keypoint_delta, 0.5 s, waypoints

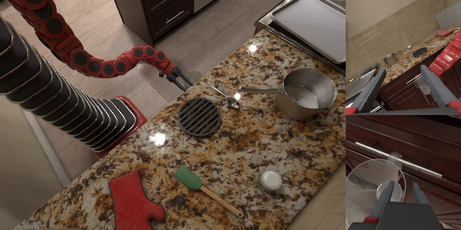R -10 914 597, 66 65 -38, -49 -2 -87, 42. L -172 555 957, 49 7 -87, -81 41 -42, 80. Camera 1680, -10 90 43, 99 11 0

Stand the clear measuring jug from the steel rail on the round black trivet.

R506506495501500503502501502 L500500500499500500499499500
